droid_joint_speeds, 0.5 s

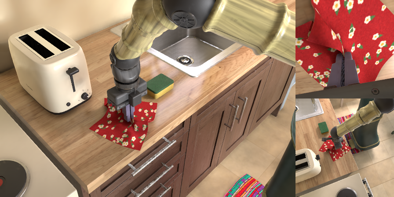R joints 53 65 -29 88 45 39 -11, 232 -522 938, -1 0 -100, -100 6 1, 2. Torso joints 846. Camera 650 -20 1585, -53 -53 -66, -71 70 1

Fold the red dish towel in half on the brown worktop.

[0.00, -0.10, -0.03, 0.06, -0.04, 0.04, -0.01, 0.95, 0.000]
